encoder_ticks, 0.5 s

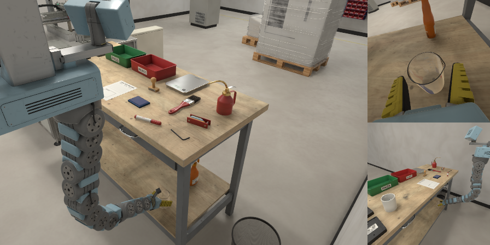R joints -13 -5 3 18 -32 -1 39, 519 46 309, 82 13 -55, 16 -99 0, 92. Torso joints 9. Base. Camera -185 -746 1555, 61 57 -55, 69 -72 3
1905,1989,2078,2258,1684,2039,2490,92,9,0,0,2048

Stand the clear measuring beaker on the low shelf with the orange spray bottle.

1886,1921,2090,2325,1714,2014,2495,92,9,0,0,2048
